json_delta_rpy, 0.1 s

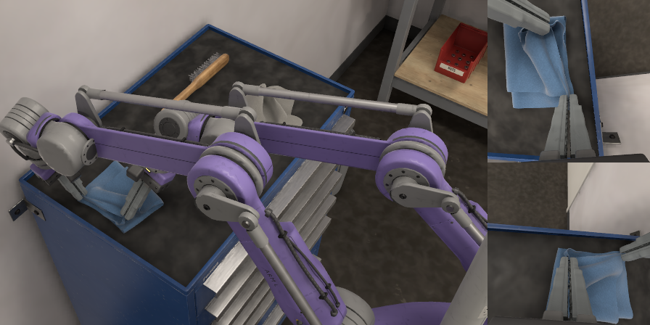R 320 499 996, -14 49 -86, 75 62 23, 2. L 387 596 993, 8 -20 -98, -65 73 -20, 3. Camera -391 416 1974, 63 -13 -77, -18 -98 2

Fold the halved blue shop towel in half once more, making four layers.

{"right": {"position": {"x": -0.2, "y": 0.2, "z": -2.4}, "grip": 0.01}, "left": {"position": {"x": -0.4, "y": 0.2, "z": -3.2}, "rotation": {"roll": 0.8, "pitch": 0.1, "yaw": 0.2}}}
